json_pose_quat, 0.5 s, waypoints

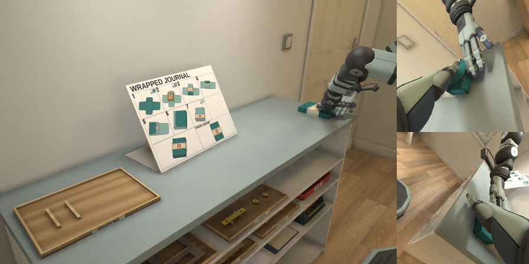R 514 -100 863, -8 0 -100, 4 100 0, 25, tips 47 87 63, 23 121 81, 3 129 85, -15 120 84. L 554 25 864, 5 -23 -97, -66 73 -21, 25, tips 47 -87 62, 22 -120 81, 4 -129 86, -15 -122 82. Base. Camera -64 1372 1397, 68 -61 -40, -67 -75 0
{"right": {"position": [0.514, -0.100, 0.863], "rotation": [0.039, -0.022, -0.999, 0.001], "gripper": 0.025, "thumb": [0.047, 0.087, 0.063], "index": [0.023, 0.121, 0.081], "middle": [0.003, 0.129, 0.085], "ring": [-0.015, 0.120, 0.084]}, "left": {"position": [0.554, 0.025, 0.864], "rotation": [0.017, 0.351, -0.929, 0.117], "gripper": 0.025, "thumb": [0.047, -0.087, 0.062], "index": [0.022, -0.120, 0.081], "middle": [0.004, -0.129, 0.086], "ring": [-0.015, -0.122, 0.082]}, "base": [0.000, 0.000, 0.000]}

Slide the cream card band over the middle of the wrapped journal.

{"right": {"position": [0.504, -0.101, 0.865], "rotation": [0.040, -0.024, -0.999, 0.002], "index": [0.023, 0.122, 0.080], "ring": [-0.015, 0.122, 0.081]}, "left": {"position": [0.552, 0.028, 0.873], "rotation": [0.025, 0.351, -0.930, 0.103], "gripper": 0.020, "index": [0.022, -0.121, 0.081], "middle": [0.004, -0.120, 0.095], "ring": [-0.014, -0.119, 0.085]}}
